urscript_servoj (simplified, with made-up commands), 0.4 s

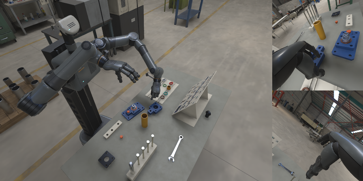R joints 88 80 -44 120 -118 81 -118, 538 -119 1332, 50 1 -86, 86 0 50, 96, tips 17 -13 122, 29 106 123, 6 107 125, -18 107 121. L joints 66 70 -87 92 128 -40 -45, 547 216 872, -20 -10 -98, -48 88 1, 26, tips 17 -17 124, 26 -75 125, 6 -43 75, -13 -40 67. Torso joints 704. Base. Camera 863 -628 1839, -35 62 -70, 90 44 -6
right: servoj([1.5411, 1.3972, -0.7664, 2.1012, -2.0560, 1.4109, -2.0615])
right: rq_move(0)
right: set_thumb([0.017, -0.013, 0.122])
right: set_index([0.029, 0.106, 0.123])
right: set_middle([0.006, 0.107, 0.125])
right: set_ring([-0.018, 0.107, 0.121])
left: servoj([1.1511, 1.2135, -1.5170, 1.6131, 2.2279, -0.7010, -0.7938])
left: rq_move(186)
left: set_thumb([0.017, -0.017, 0.124])
left: set_index([0.026, -0.075, 0.125])
left: set_middle([0.006, -0.043, 0.075])
left: set_ring([-0.013, -0.040, 0.067])
set_torso([0.704])
set_base([0.000, 0.000, 0.0000])

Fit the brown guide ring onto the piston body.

right: servoj([1.5382, 1.3997, -0.7669, 2.1055, -2.0576, 1.4093, -2.0593])
left: servoj([1.0429, 1.1730, -1.3922, 1.3763, 2.2349, -0.7280, -1.0831])
left: set_middle([0.006, -0.043, 0.074])
left: set_ring([-0.013, -0.040, 0.066])
set_torso([0.706])
